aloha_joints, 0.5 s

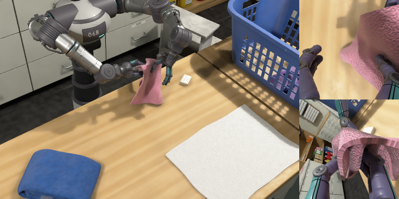R joints 124 14 32 91 63 -47 5, 385 43 145, 5 97 -26, 69 -22 -69, 3, tips 0 -8 98, 8 7 98, -8 6 98. L joints 107 17 75 46 -45 -81 23, 452 67 137, -2 -50 -86, -100 5 -1, 70, tips 0 41 96, 8 -40 97, -8 -40 97. Torso joints 299. Camera 1234 -649 1076, -53 46 -71, 61 79 5
[1.860, 0.304, 1.314, 0.804, -0.780, -1.419, 0.402, 0.84, 0.000, 0.041, 0.096, 0.008, -0.040, 0.097, -0.008, -0.040, 0.097, 2.172, 0.247, 0.556, 1.580, 1.099, -0.812, 0.087, 0.04, 0.000, -0.008, 0.098, 0.008, 0.007, 0.098, -0.008, 0.006, 0.098, 0.299]

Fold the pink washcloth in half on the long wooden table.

[1.908, 0.396, 1.347, 0.770, -0.702, -1.510, 0.348, 0.84, 0.000, 0.041, 0.097, 0.008, -0.040, 0.096, -0.008, -0.041, 0.097, 2.259, 0.230, 0.482, 1.569, 1.084, -0.896, 0.430, 0.00, 0.000, 0.016, 0.083, 0.008, -0.012, 0.088, -0.008, -0.014, 0.088, 0.299]
